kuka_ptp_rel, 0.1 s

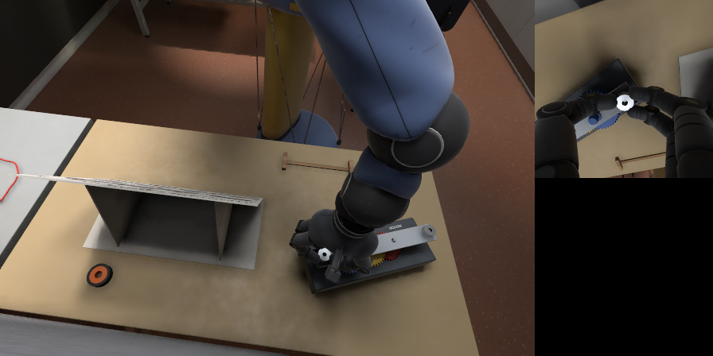R joints -11 116 -28 99 -47 19 -88, 486 -851 926, -1 -1 -100, -98 -18 1, 13, tips 0 -20 158, 15 15 160, -15 15 160. Torso joints 722. Base. Camera 464 -1059 1472, -29 45 -85, 80 59 4

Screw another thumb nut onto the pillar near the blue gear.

PTP_REL {A1 1.52, A2 -1.36, A3 0.28, A4 -0.41, A5 -2.16, A6 -0.47, A7 9.56}
GRIP(0.5)
